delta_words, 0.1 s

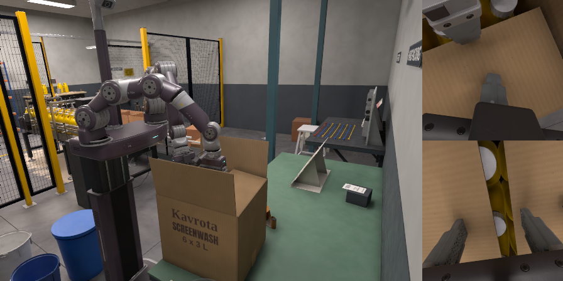R -4 459 907, 1 100 -1, -87 2 49, 80. L -107 471 962, 21 90 -39, -88 0 -47, 0. Base. Camera 806, -1 29 96, 100 3 0

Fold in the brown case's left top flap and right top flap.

R left 5 down 12 away 3 tipleft 1 open 14 L left 3 down 1 away 3 tipaway 1 tipleft 1 B500500500
